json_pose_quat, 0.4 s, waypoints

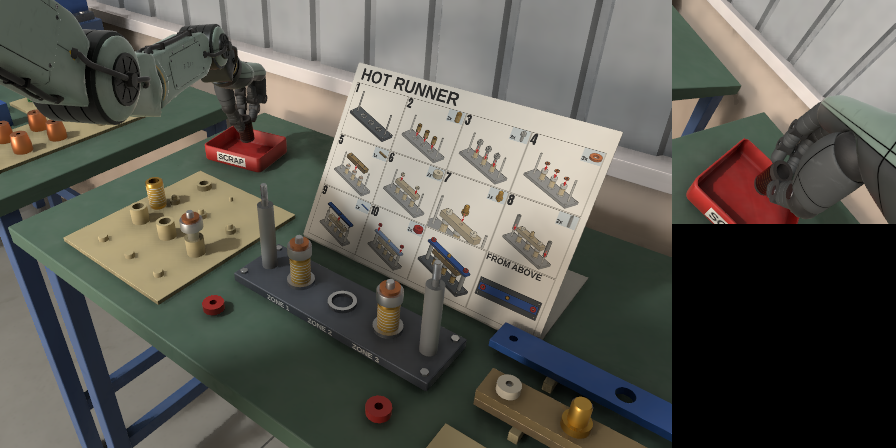R 384 755 88, 10 18 -98, 45 87 21, 18, tips 19 37 148, 31 75 150, 7 74 150, -13 52 67. Base. Camera 341 -407 597, 16 81 -56, 98 -20 -1
{"arm": {"position": [0.384, 0.755, 0.088], "rotation": [0.025, 0.233, 0.967, 0.101], "gripper": 0.018, "thumb": [0.019, 0.037, 0.148], "index": [0.031, 0.075, 0.150], "middle": [0.007, 0.074, 0.150], "ring": [-0.013, 0.052, 0.067]}, "base": [0.000, 0.000, 0.000]}

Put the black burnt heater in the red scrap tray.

{"arm": {"position": [0.384, 0.754, 0.064], "gripper": 0.004, "thumb": [0.021, 0.065, 0.138], "index": [0.029, 0.061, 0.145], "middle": [0.007, 0.060, 0.144], "ring": [-0.013, 0.051, 0.067]}, "base": [0.000, 0.000, 0.001]}
